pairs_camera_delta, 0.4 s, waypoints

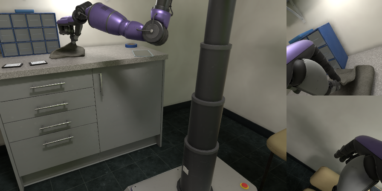R 845 -572 1108, 0 92 39, 89 -18 43, 168, tips 26 -18 216, 37 182 218, 7 183 219, -22 184 213, -49 181 180. L -506 -397 1465, -24 68 69, 74 59 -33, 0, tips 21 -71 217, 30 -91 220, 11 -79 109, -18 -75 98, -39 -73 89. Camera 1231, 0 -92 -39

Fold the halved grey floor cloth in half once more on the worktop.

R: position x=+0 y=+0 z=+0 rotation rx=+0.1 ry=+0.0 rz=-0.1 | L: position x=+29 y=+34 z=-3 rotation rx=-2.8 ry=+8.1 rz=+10.8 thumb thumb_x=+9 thumb_y=-35 thumb_z=-14 index index_x=+6 index_y=+35 index_z=-16 middle middle_x=+0 middle_y=+0 middle_z=+0 ring ring_x=+0 ring_y=-1 ring_z=+0 little little_x=+1 little_y=+0 little_z=+0
